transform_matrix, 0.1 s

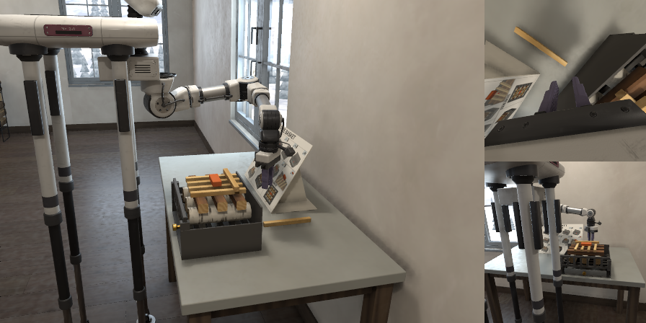R 574 -323 926, 0 0 -100, -66 -75 0, 28. Base. Camera 169 -1500 1424, 24 92 -32, 97 -25 2
matrix: 0.751 -0.660 -0.003 0.574 -0.660 -0.751 0.002 -0.323 -0.004 0.001 -1.000 0.926; gripper: 0.028
base: 0.000 0.000 0.000

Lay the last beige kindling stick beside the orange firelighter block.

matrix: 0.908 -0.419 -0.004 0.616 -0.419 -0.908 0.001 -0.321 -0.004 0.001 -1.000 0.886
